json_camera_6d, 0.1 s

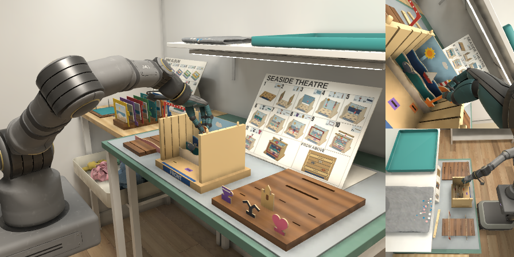R 27 -1 964, 25 94 25, 75 -35 57, 0, tips 13 37 104, 17 48 106, 4 48 106. Base. Camera 445, -2 -96 -29
{"arm": {"position": [0.027, -0.001, 0.964], "rotation": [-0.615, -0.047, 0.787, 0.749, -0.346, 0.565], "gripper": 0.000, "thumb": [0.013, 0.037, 0.104], "index": [0.017, 0.048, 0.106], "middle": [0.004, 0.048, 0.106]}, "base": [0.000, 0.000, 0.000]}

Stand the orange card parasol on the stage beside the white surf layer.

{"arm": {"position": [0.027, 0.033, 0.974], "rotation": [-0.618, -0.042, 0.785, 0.747, -0.345, 0.569], "gripper": 0.000, "thumb": [0.013, 0.045, 0.101], "index": [0.017, 0.044, 0.104], "middle": [0.004, 0.044, 0.104]}, "base": [0.000, 0.000, 0.000]}
